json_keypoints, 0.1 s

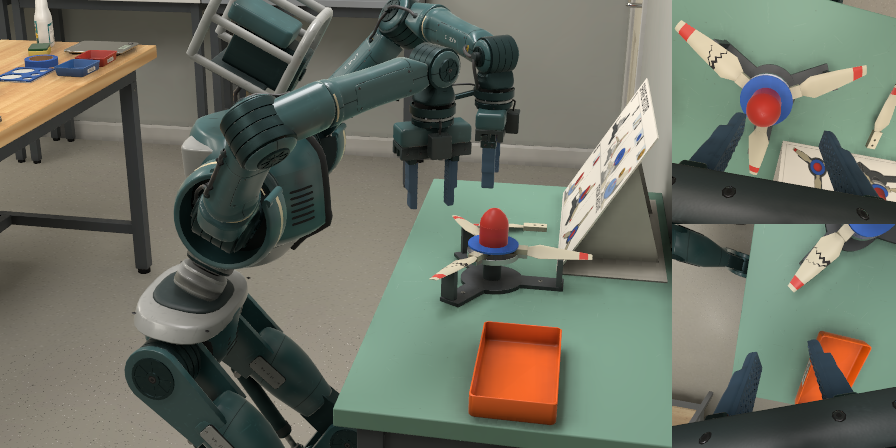R 379 -204 224, 0 0 -100, 88 47 0, 48. L 448 22 194, 0 0 -100, 0 100 0, 76. Base. Camera 613 -1713 791, -23 90 -37, 97 24 -1
{"right": {"points": [379.6, -204.8, 343.6, 349.0, -220.6, 223.7, 409.3, -188.4, 223.5]}, "left": {"points": [448.1, 21.6, 313.6, 448.0, 69.6, 193.6, 448.1, -26.4, 193.6]}, "base": [0.0, 0.0, 0.000]}

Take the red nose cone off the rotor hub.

{"right": {"points": [399.3, -224.3, 308.0, 366.5, -227.5, 188.0, 432.1, -221.0, 188.0]}, "left": {"points": [458.0, 1.5, 291.9, 458.2, 49.2, 171.7, 458.4, -46.8, 172.0]}, "base": [-0.2, 0.1, 0.000]}
